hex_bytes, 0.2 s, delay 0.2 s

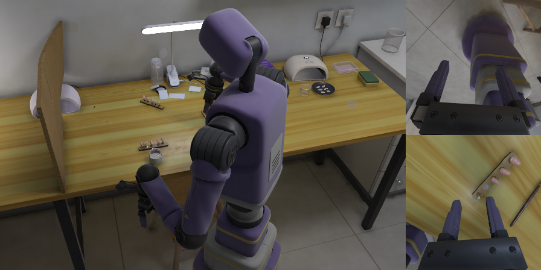R 46 903 1242, -16 98 6, 38 1 93, 35. L -134 999 793, 0 100 0, 48 0 88, 68. Camera 995, 2 64 77, 100 -3 0

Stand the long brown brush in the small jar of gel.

6EDA148187A98719927A7800800800800800800000
